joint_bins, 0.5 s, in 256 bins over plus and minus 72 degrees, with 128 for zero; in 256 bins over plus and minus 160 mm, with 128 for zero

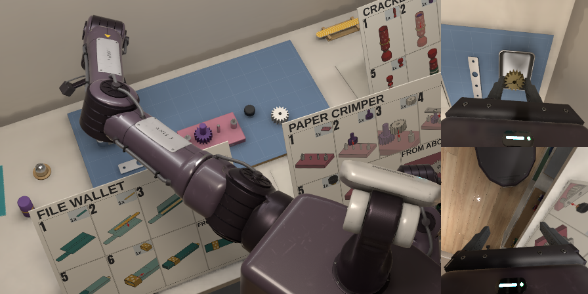R joints 7 -5 -42 106 3 -115 40, 373 42 912, 0 0 -100, 0 100 0, 110. L joints 42 91 -73 52 -66 19 24, 250 745 889, 0 -1 -100, 51 86 -1, 42. Torso joints 780. Base. Camera -363 -91 2345, 40 33 -85, 61 -79 -2

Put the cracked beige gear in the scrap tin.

128 128 128 128 128 128 128 255 125 124 126 124 132 130 128 83 128 128 128 128
